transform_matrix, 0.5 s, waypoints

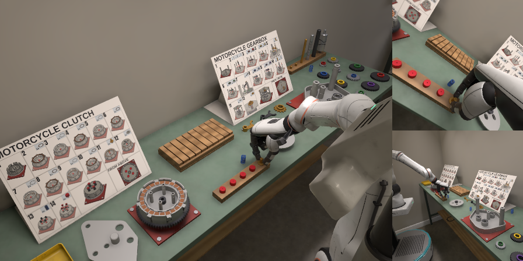R 568 -71 888, 0 0 -100, 92 39 0, 2, tips 21 48 176, 23 81 178, 9 62 105, -14 57 93, -30 55 85. Base. Camera -196 434 1727, 74 -25 -63, -33 -95 -1
matrix: -0.386 0.923 -0.001 0.568 0.923 0.386 0.003 -0.071 0.003 0.000 -1.000 0.888; gripper: 0.002; thumb: 0.021 0.048 0.176; index: 0.023 0.081 0.178; middle: 0.009 0.062 0.105; ring: -0.014 0.057 0.093; little: -0.030 0.055 0.085
base: 0.000 0.000 0.000

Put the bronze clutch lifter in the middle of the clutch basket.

matrix: -0.384 0.923 -0.004 0.567 0.923 0.384 0.003 -0.064 0.004 -0.002 -1.000 0.911; gripper: 0.000; thumb: 0.022 0.059 0.173; index: 0.024 0.069 0.175; middle: 0.009 0.062 0.101; ring: -0.014 0.057 0.090; little: -0.030 0.055 0.082
